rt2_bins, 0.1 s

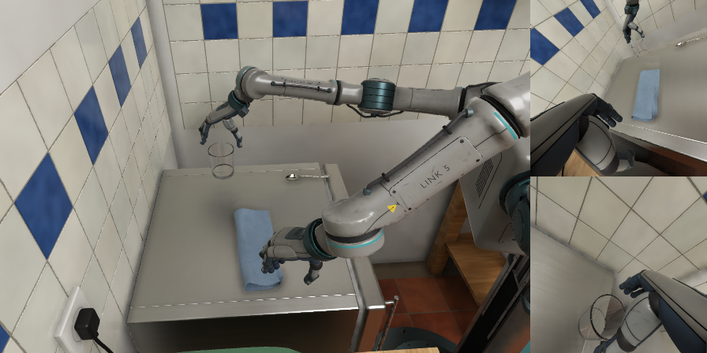R 787 -162 971, -1 0 -100, 100 5 -1, 93, tips 15 -10 122, 21 103 119, 4 105 123, -13 105 119, -28 102 98. L 484 293 1025, 0 1 -100, -90 44 0, 50, tips 15 -15 122, 21 -80 123, 4 -80 123, -12 -80 119, -28 -82 106. Camera 420 744 1609, 19 -76 -62, -97 -23 -2

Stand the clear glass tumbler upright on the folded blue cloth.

0 129 128 120 128 128 128 0 128 128 128 128 128 128 128 128 128 128 128 128 128 128 128 128 128 128 128 128 128 117 128 128 128 128 128 128 128 128 128 128 128 128 128 128 128
